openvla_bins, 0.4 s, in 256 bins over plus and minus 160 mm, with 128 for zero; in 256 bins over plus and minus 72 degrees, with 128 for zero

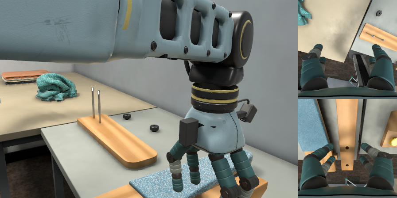R 84 139 353, -1 97 25, 56 21 -80, 63, tips 19 -40 131, 19 40 131, -19 40 131, -19 -40 131. L -330 -232 951, -1 97 25, 79 16 -59, 112, tips 19 66 131, 19 -66 131, -19 -66 131, -19 66 131. Base. Camera 1115, 1 -97 -25

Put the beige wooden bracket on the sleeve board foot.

128 151 134 128 128 128 110 128 130 128 128 126 128 128 126 128 128 131 128 128 128 128 128 128 128 255 128 128 128 128 128 128 128 128 128 128 128 128 128 128 128
